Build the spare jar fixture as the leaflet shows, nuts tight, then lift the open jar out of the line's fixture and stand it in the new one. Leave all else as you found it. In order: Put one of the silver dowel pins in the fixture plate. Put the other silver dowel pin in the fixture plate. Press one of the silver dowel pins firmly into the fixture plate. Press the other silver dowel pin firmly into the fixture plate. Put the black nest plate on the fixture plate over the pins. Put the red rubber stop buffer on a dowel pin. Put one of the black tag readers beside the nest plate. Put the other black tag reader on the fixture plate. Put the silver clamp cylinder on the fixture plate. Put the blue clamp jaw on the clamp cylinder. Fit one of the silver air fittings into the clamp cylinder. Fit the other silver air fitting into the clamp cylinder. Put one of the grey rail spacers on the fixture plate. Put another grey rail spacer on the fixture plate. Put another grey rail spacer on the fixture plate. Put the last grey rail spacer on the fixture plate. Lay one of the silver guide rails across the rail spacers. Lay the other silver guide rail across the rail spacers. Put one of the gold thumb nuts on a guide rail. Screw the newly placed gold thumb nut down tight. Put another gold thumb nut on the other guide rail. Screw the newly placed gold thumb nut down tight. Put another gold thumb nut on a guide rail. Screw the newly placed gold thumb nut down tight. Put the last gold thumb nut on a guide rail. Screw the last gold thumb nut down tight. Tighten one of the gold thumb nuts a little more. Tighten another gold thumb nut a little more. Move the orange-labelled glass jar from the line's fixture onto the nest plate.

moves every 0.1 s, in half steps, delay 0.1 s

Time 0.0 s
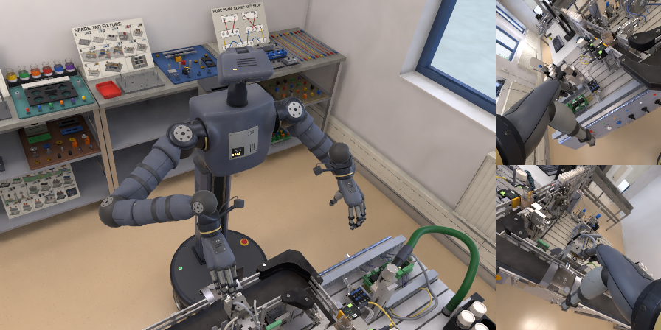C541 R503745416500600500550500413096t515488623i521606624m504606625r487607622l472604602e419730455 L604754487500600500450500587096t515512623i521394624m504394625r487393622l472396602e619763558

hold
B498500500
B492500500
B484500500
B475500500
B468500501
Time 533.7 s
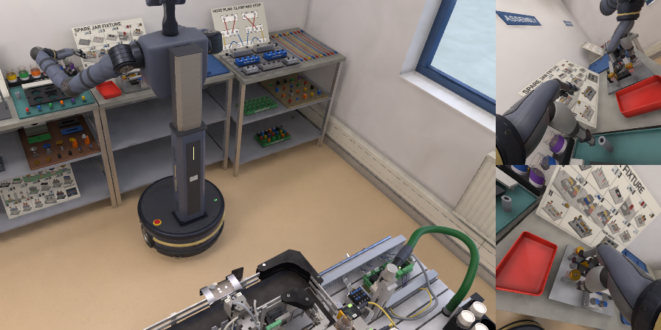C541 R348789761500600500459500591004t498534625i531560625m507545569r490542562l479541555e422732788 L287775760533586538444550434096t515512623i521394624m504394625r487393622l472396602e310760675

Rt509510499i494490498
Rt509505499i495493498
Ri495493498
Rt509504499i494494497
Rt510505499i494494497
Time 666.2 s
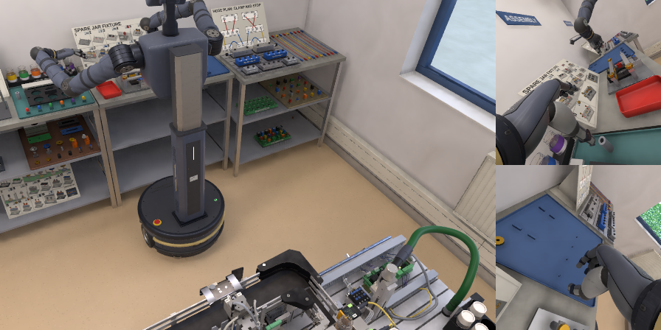C541 R397778824500600500583500555023t515520625i515573625m506544574r490540566l478539559e448698804 L287775760533586538444550434096t515512623i521394624m504394625r487393622l472396602e310760675

R511502522500470500500e529500508
R506500521500470500500
R501500518500470500500
R496500520502472501500
R495500522502470501500
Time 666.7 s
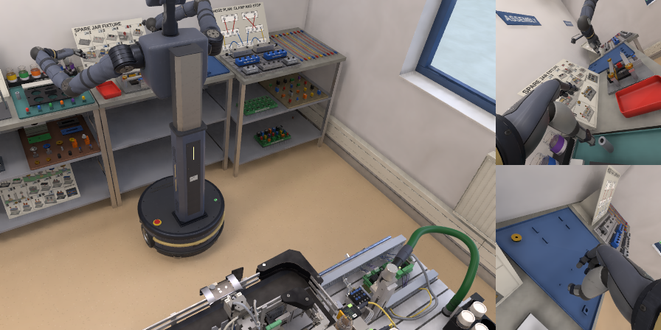C541 R398778830500600500564500577023t515520625i515573625m506544574r490540566l478539559e455697805 L287775760533586538444550434096t515512623i521394624m504394625r487393622l472396602e310760675

R495500522500470500500
R496500520500470500500
R496502517500470500500
R496502517500470500500
R495502519500470500500
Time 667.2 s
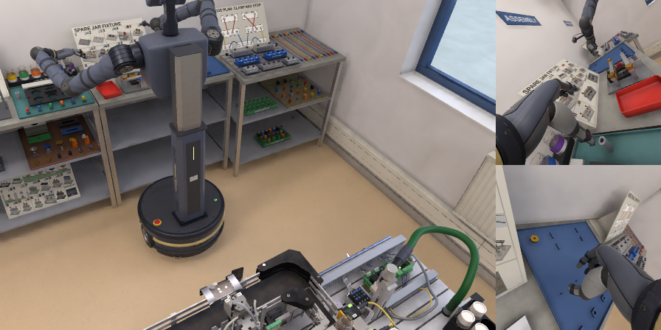C541 R396779835500600500539500592023t515520625i515573625m506544574r490540566l478539559e460696806 L287775760533586538444550434096t515512623i521394624m504394625r487393622l472396602e310760675

R495502519502470501500
R495504519502470501500
R495504519500470500500
R494502521500470500500
R494502521500470500500
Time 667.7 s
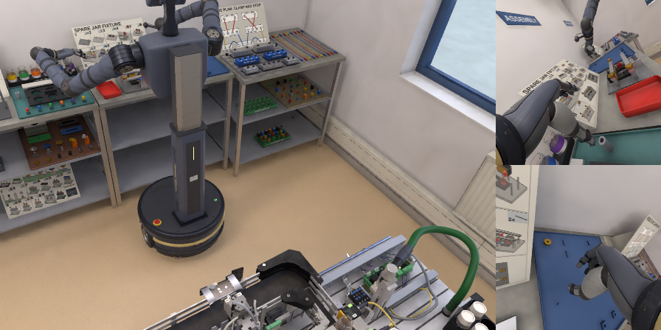C541 R395780841500600500511500599023t515520625i515573625m506544574r490540566l478539559e465697807 L287775760533586538444550434096t515512623i521394624m504394625r487393622l472396602e310760675

R496502520500470500500
R496502520500470500500
R495500519500470503500
R495500519500470503500
R496502520500470500500
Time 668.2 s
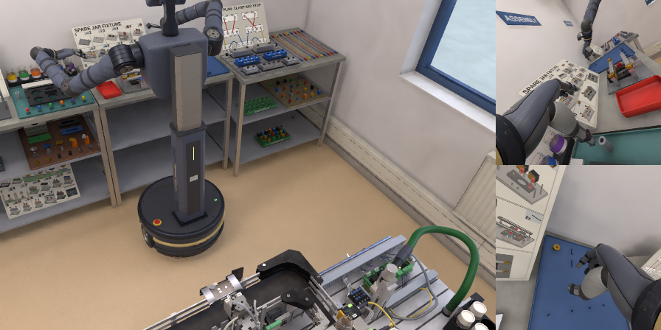C541 R393780846500600500481500598023t515520625i515573625m506544574r490540566l478539559e471698807 L287775760533586538444550434096t515512623i521394624m504394625r487393622l472396602e310760675

R498502522500472500500
R495502519500470500500
R490504522500470500500
R479510532500472500500
R465516544502474501500
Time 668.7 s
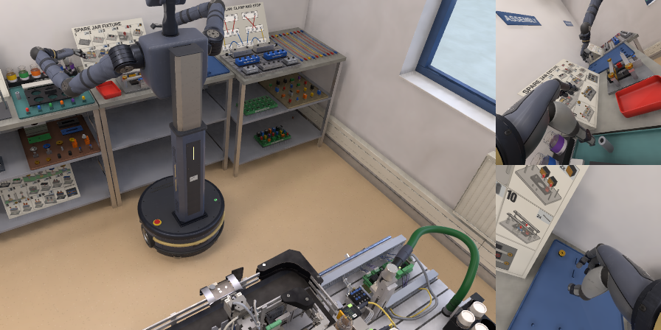C541 R391781853501600500455500589023t515520625i515573625m506544574r490540566l478539559e472700808 L287775760533586538444550434096t515512623i521394624m504394625r487393622l472396602e310760675

R453522552502474501500
R448528558500474500500
R448534555500476500500
R451538545502480501500
R470546527502488501500
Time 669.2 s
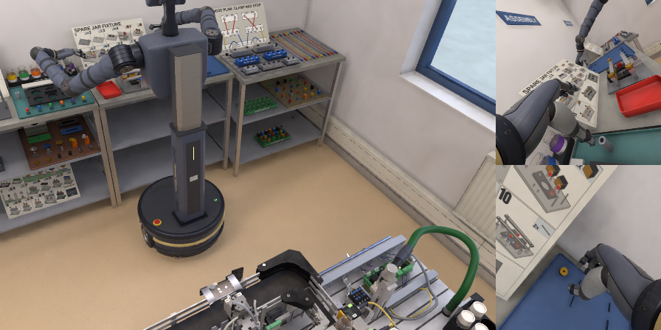C541 R377790867501600500435500576023t515520625i515573625m506544574r490540566l478539559e456714807 L287775760533586538444550434096t515512623i521394624m504394625r487393622l472396602e310760675

R488552511
R496544502500498500500
R497530500
R497514500
R500504500
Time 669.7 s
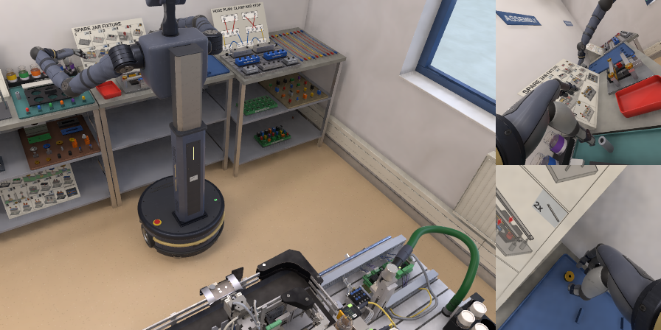C541 R375800869501600500433500574023t515520625i515573625m506544574r490540566l478539559e451723805 L287775760533586538444550434096t515512623i521394624m504394625r487393622l472396602e310760675

hold
hold
R500500500t500503500
R500504500i500498500
R498508499
R498510499
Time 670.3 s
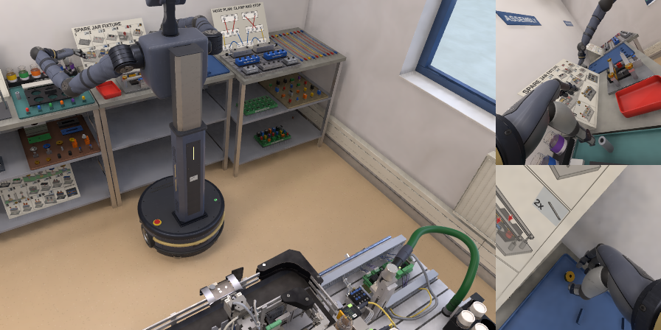C541 R375800869501600500433500575020t515523625i515572625m506544574r490540566l478539559e451724805 L287775760533586538444550434096t515512623i521394624m504394625r487393622l472396602e310760675

R498510499
R498510499
R500510500
R500510500
R500512500
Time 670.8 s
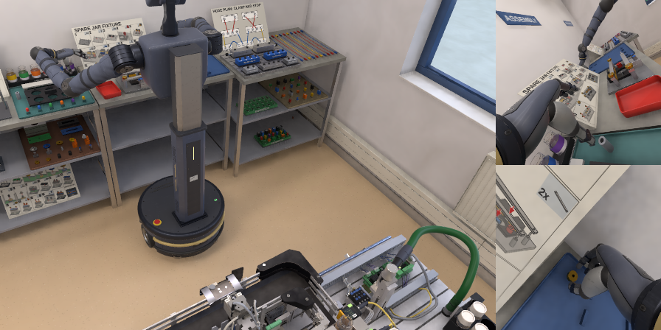C541 R375803869501600500433500575019t515523625i515571625m506544574r490540566l478539559e450726805 L287775760533586538444550434096t515512623i521394624m504394625r487393622l472396602e310760675

R500512500
R500510500
hold
hold
hold
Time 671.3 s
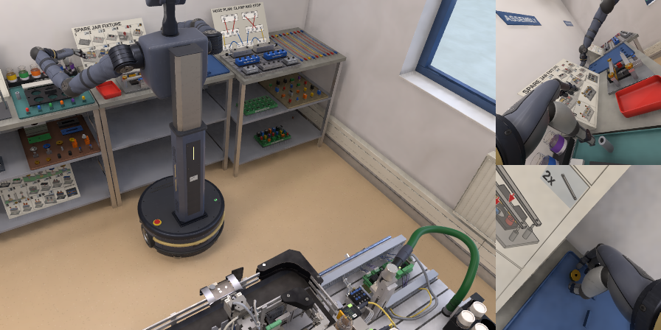C541 R375805869500600500433500575019t515523625i515571625m506544574r490540566l478539559e449727804 L287775760533586538444550434096t515512623i521394624m504394625r487393622l472396602e310760675

Rt500506500i500495500
hold
Rt500506500i500495500
Rt500506500i500495500
Rt500501500i500495500
Rt500503499i500497499
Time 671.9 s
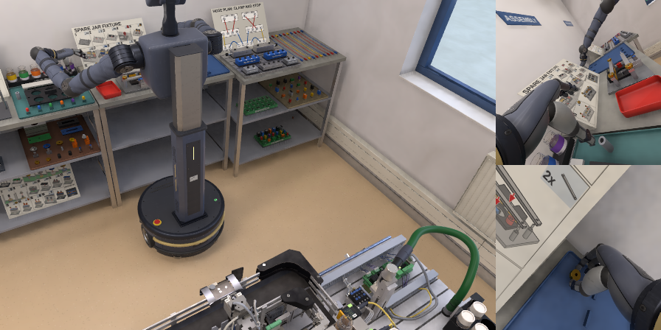C541 R375805869501600500433500575011t515529625i515566626m506544574r490540566l478539559e449727804 L287775760533586538444550434096t515512623i521394624m504394625r487393622l472396602e310760675

Rt501507498i501494498m500500498r500500499l501500499
Rt501511497i501492498m500500497r500500497l501500497
Ri501492498
Ri501491498m500500497r500500497
Rm500500497r500500497l500500498
Rm500500497l500500498
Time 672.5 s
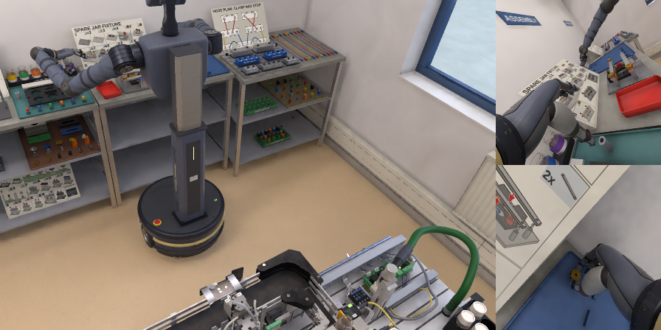C541 R375806869501600500433500575010t515530625i515565626m506544570r490540562l479540556e449727804 L287775760533586538444550434096t515512623i521394624m504394625r487393622l472396602e310760675

Rm500500497r500500497l500501498
R500492500
R501478498m500500497r500501497l500501498
R503458500
R503438503m500500497r500501497l500501498
R507432495499502502500
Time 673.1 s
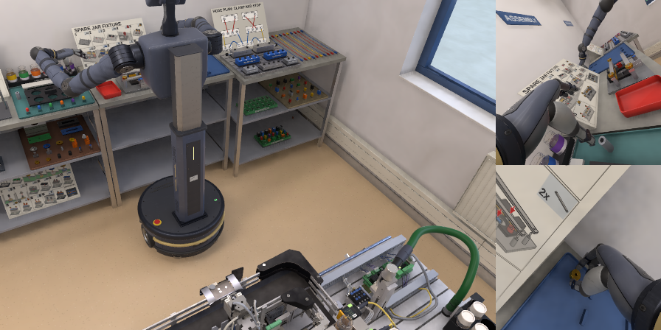C541 R375799869501600500433500575010t515530625i515565626m506544566r490541558l479541553e452721806 L287775760533586538444550434096t515512623i521394624m504394625r487393622l472396602e310760675

R514436483499508502500
R523450465500512500500m500501498r500501499l500501499
R535464446500516500500
R544476436499520502500
R547478435499522502500t500509498r500502499e563468502
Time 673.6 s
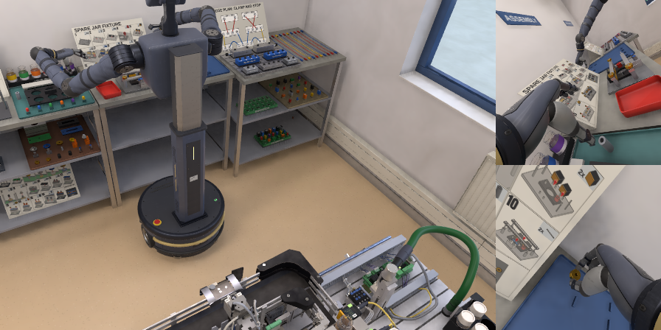C541 R382785860500600501442499581010t515530625i515565626m506545563r490542556l478542551e466705808 L287775760533586538444550434096t515512623i521394624m504394625r487393622l472396602e310760675

R544480436498520499500
R537482435498516499500
R527486432498512499500
R518492427
R512496422
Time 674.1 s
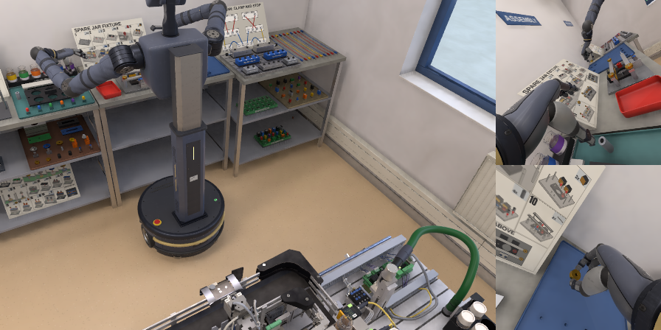C541 R391780841499600501455499589010t515530625i515565626m506545563r490543556l478542551e478700807 L287775760533586538444550434096t515512623i521394624m504394625r487393622l472396602e310761675

R510496421
R511498419
R510498418
R506498420
R499500425
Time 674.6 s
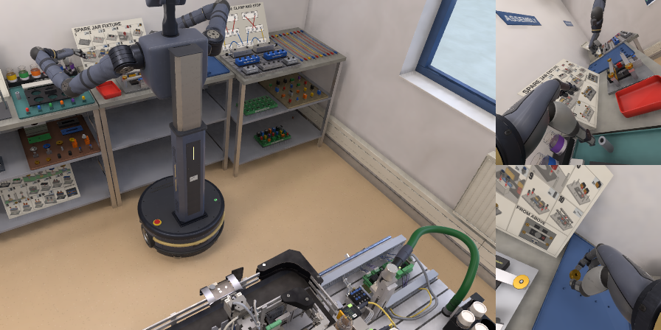C541 R394779819499600501455499589010t515530625i515565626m506545563r490543556l478542551e480699807 L287775760533586538444550434096t515512623i521394624m504394625r487393622l472396602e310761675

R493502425
R487500420e458494502
R484500418
R483498417
R487504427
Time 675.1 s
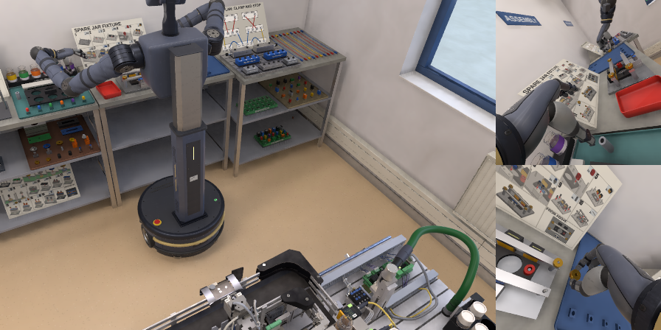C541 R391780797499600500455499589010t515530625i515565626m506545563r490543556l478542551e468699807 L287775760533586538444550434096t515512623i521394624m504394625r487393622l472396602e310760675

R493516448
R497524469
R499524489
R501518498
R502508501
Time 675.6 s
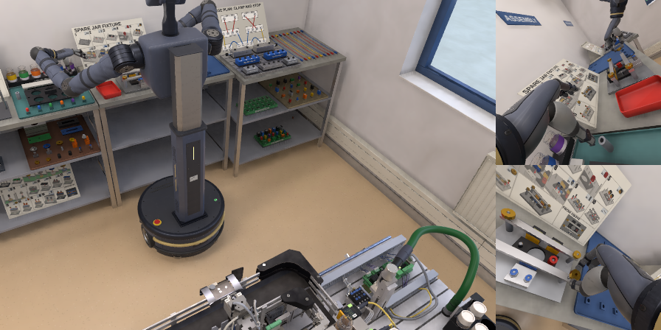C541 R390784787499600500455500589010t515530625i515565626m506545563r490543556l478542551e461703807 L287775760533586538444550434096t515512623i521394624m504394625r487393622l472396602e310760675

hold
hold
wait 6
R498500499
R497502500
R499502502
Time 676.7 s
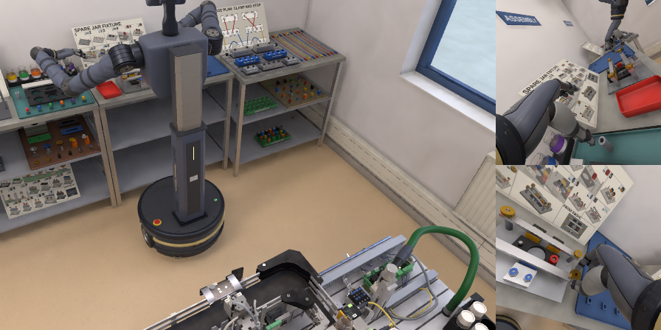C541 R389785787499600500455500589010t515530625i515565626m506545563r490543556l478542551e461703807 L287775760533586538444550434096t515512623i521394624m504394625r487393622l472396602e310760675

R502502501
R502504501
hold
R502504501
R500506500
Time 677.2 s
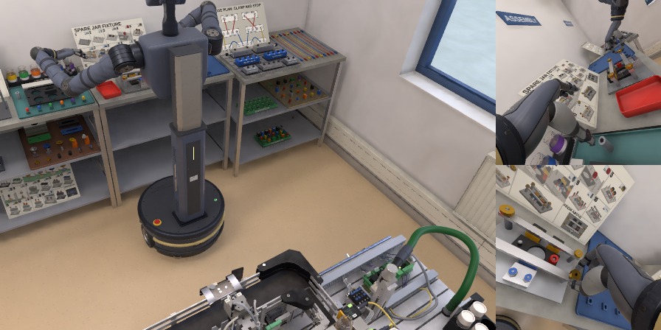C541 R390786787500600500455500589010t515530625i515565625m506545563r490543556l478542551e461703807 L287775760533586538444550434096t515512623i521394624m504394625r487393622l472396602e310760675

R500506500
R502504501
R502504501
R500504500
R500504500
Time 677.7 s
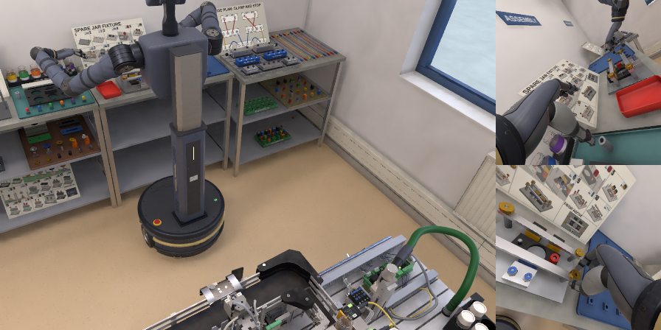C541 R390787787499600500455500589010t515530625i515565625m506545563r490543556l478542551e461704808 L287775760533586538444550434096t515512623i521394624m504394625r487393622l472396602e310760675

R500506500
R502506501
R502506501
hold
R500498500
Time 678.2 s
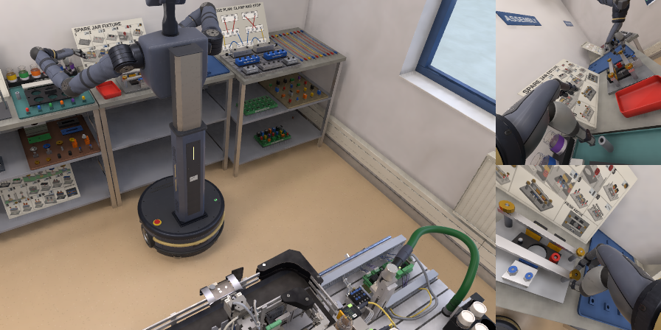C541 R390788787499600500455499589010t515529625i515565625m506545563r490543556l478542551e461705808 L287775760533586538444550434096t515512623i521394624m504394625r487393622l472396602e310760675

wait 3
R502500501
hold
hold
R502504501t502509498
hold
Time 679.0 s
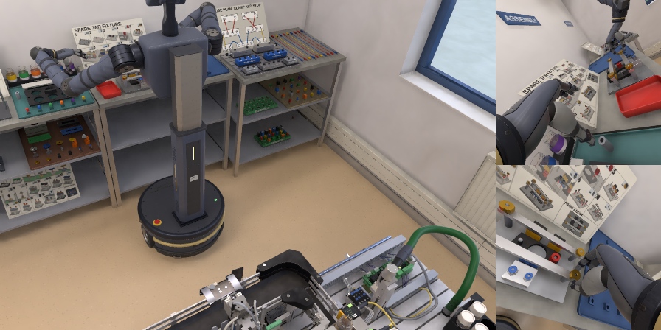C541 R390788787499600500455500589010t515529625i515565625m506545563r490543556l478542551e461705808 L287775760533586538444550434096t515512623i521394624m504394625r487393622l472396602e310760675

hold
Rt500508498m500500501
Rt500499500i500501500m500500502r500499501l500500501
Rt499495500i500505500m500500503r500499502l500499502
Rt496496500i504504500r500499503
Rt490499500i510501500m500500502l501499502
Rt486505500i514496500m500500502r500500502l501500502
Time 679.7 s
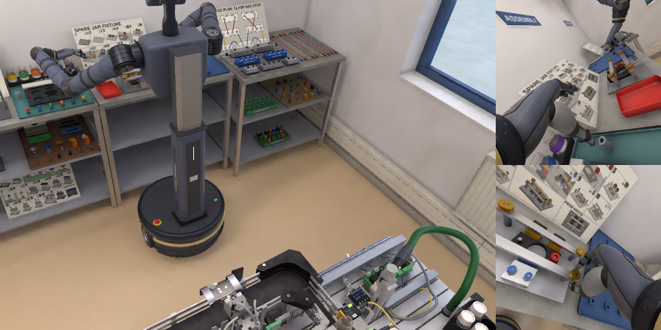C541 R390789787499600500455500589016t511525625i519569626m506545566r490542558l478541553e461705808 L287775760533586538444550434096t515512623i521394624m504394625r487393622l472396602e310760675

Rt486507500i513493500
Rt493509500i506492500m500500502r500500501
Rt502510500i499491499r500500501l500500501
Rt508511499i494489498
Rt510507500i494492498r500500501
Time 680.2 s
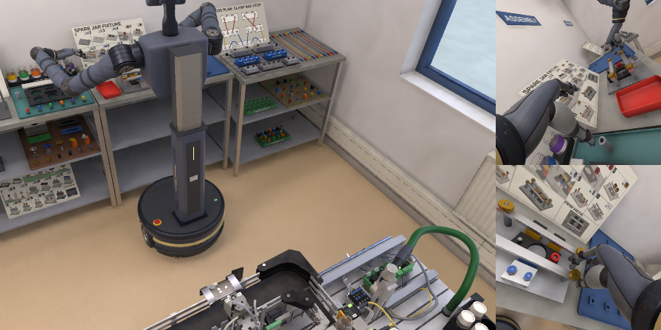C541 R390789787499600500455500589001t501536625i530559626m506545568r490542560l478541555e461705808 L287775760533586538444550434096t515512623i521394624m504394625r487393622l472396602e310760675

Rm500500501
Rt509505499i495493497l500500501
Rt510505499i495494497
Rt511506498i494494497
Rt511506498i493493497
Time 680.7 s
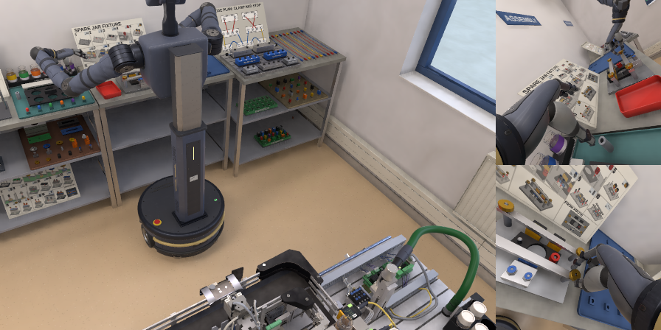C541 R390789787499600500455500589006t506533625i525562626m506545569r490542561l478541556e461705808 L287775760533586538444550434096t515512623i521394624m504394625r487393622l472396602e310760675

Rt511507497i493493497r500500501
Rt510509497i494492497
Rt509510497
Rt505500500i497501500
Rt503498500i498503500
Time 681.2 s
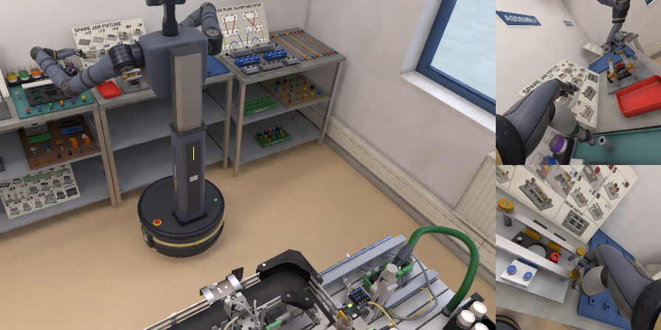C541 R390789787499600500455500589010t515529625i516565625m506545569r490542562l478541556e461705808 L287775760533586538444550434096t515512623i521394624m504394625r487393622l472396602e310760675

Rt502495500i498505500
Rt499496500i500504500
Rt493498500i507502500
Rt486503500i513497500
Rt484507500i516493500
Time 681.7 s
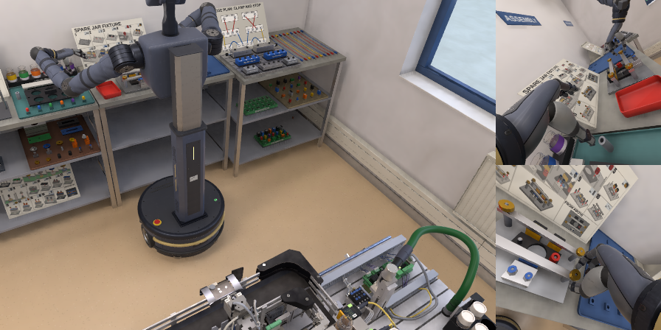C541 R390789787499600500455500589017t510525625i521569626m506545569r490542562l478541556e461705808 L287775760533586538444550434096t515512623i521394624m504394625r487393622l472396602e310760675

Rt489509500i510492500
Rt498510499i502491499
Rt506511499i496490498
Rt509511499i494489497
Rt509506500i495493498
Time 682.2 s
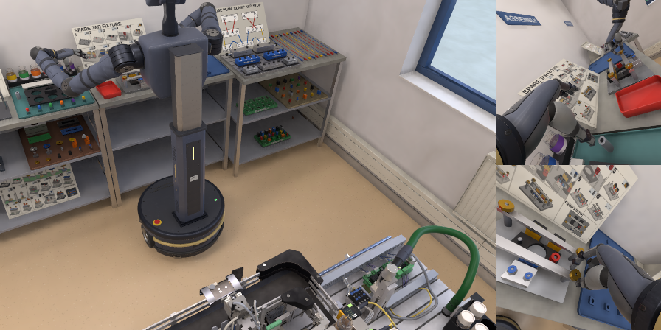C541 R390789787499600500455500589001t501536625i529559625m506545569r490542562l478541556e461705808 L287775760533586538444550434096t515512623i521394624m504394625r487393622l472396602e310760675

Ri495493498
Rt510505499i495494497
Rt511505498i494494497
Rt511506498i493494497
Rt511507497i493493497
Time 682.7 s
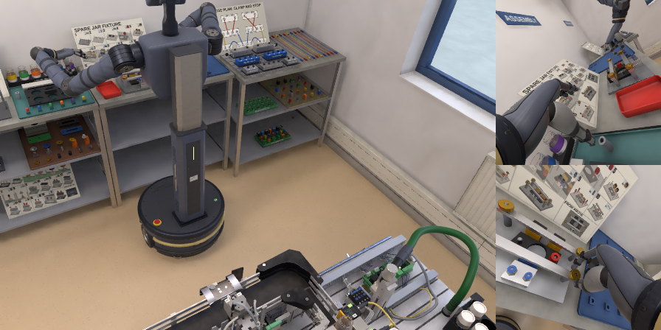C541 R390789787499600500455500589007t507532625i524563626m506545569r490542562l478541556e461705808 L287775760533586538444550434096t515512623i521394624m504394625r487393622l472396602e310760675

Rt510508497i493492497
Rt510509497
Ri497491498
Rt504499500i498502500
Rt503496500i499505500
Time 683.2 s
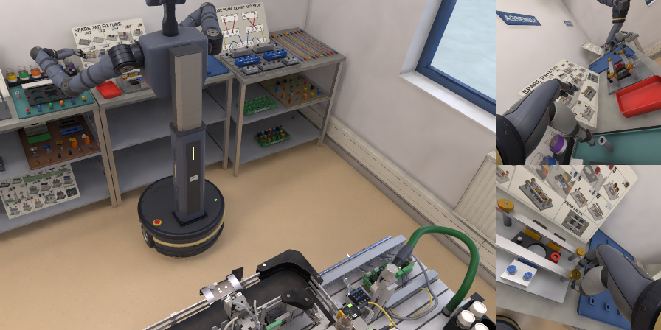C541 R390789787499600500455500589011t516529625i515565626m506545569r490542562l478541556e461705808 L287775760533586538444550434096t515512623i521394624m504394625r487393622l472396602e310760675

Rt501496500
Rt495497500i504503500
Rt488501500i511499500
Rt484505500i515495500
Rt486508500i513493500
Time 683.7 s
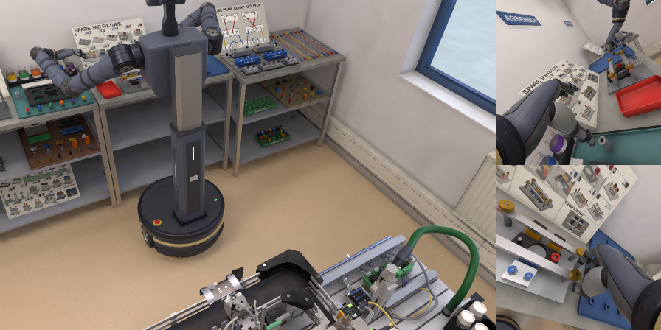C541 R390789787499600500455500589015t506526625i525567626m506545569r490542562l478541556e461705808 L287775760533586538444550434096t515512623i521394624m504394625r487393622l472396602e310760675

Rt494509500i505492500
Rt503510500i498490499
Rt508511499i494489498
Rt509507500
Ri495493498
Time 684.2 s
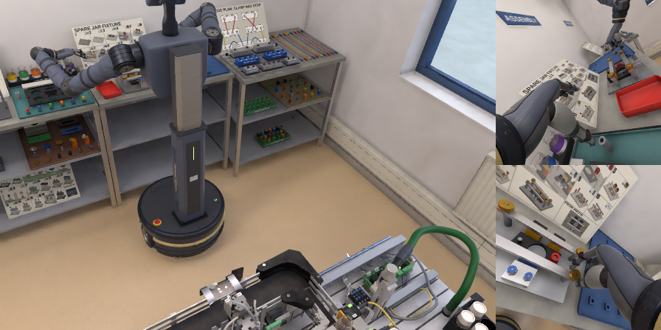C541 R390789787499600500455500589001t502536625i529559626m506545569r490542562l478541556e461705808 L287775760533586538444550434096t515512623i521394624m504394625r487393622l472396602e310760675

Rt509505499i495494497
Rt510505498i494494497
Rt511506498i493494497
Rt511506498i493493497
Rt511508497i493492497
